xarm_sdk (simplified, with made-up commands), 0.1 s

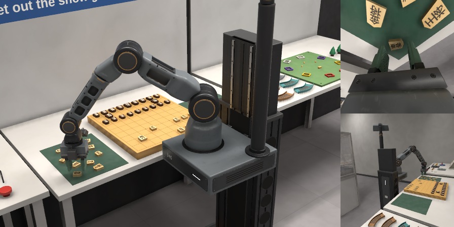R 468 -267 42, 0 0 -100, -82 58 0, 44. Base. Camera 946 1176 968, -48 -76 -44, -84 55 -3
arm.set_servo_cartesian([467.8, -267.1, 41.9, 179.9, 0.1, -125.3])
arm.set_gripper_position(396)
base.move(0.0, 0.0, 0.0)

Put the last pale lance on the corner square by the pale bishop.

arm.set_servo_cartesian([468.8, -267.8, 38.9, 180.0, 0.0, -125.4])
